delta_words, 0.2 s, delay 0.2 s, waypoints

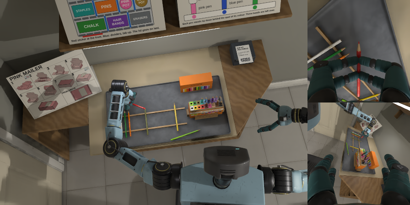R 327 1411 505, -87 45 20, -5 -49 87, 112, tips 19 -66 131, 19 66 131, -19 66 131, -19 -66 131. L -307 1665 694, 6 100 0, 42 -3 91, 0, tips 19 7 108, 19 -7 108, -19 -7 108, -19 7 108. Base. Camera 1729, -10 92 38, 99 10 0

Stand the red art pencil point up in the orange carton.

R right 0i500500500m500500500r500500499 L right 60 up 51 near 9 tipaway 7 cw 38 tipright 6t500495496i500507495m500508494r500492494 B500500500
